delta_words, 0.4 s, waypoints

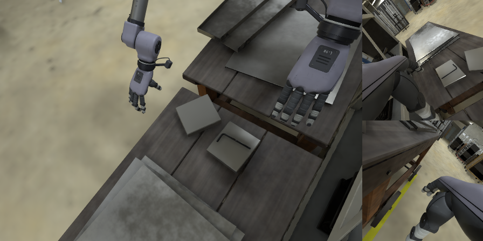R -259 735 482, 0 100 0, -60 0 -80, 96, tips 15 -12 123, 26 105 124, 5 106 125, -16 106 122, -40 102 103. L 169 463 274, 0 100 0, 60 0 80, 96, tips 15 12 123, 26 -105 124, 5 -106 125, -16 -106 122, -40 -102 103. Base. Camera 1390, -16 88 45, 98 18 0

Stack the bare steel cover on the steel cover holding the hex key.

R down 8 L right 0 tipaway 0 B500500500
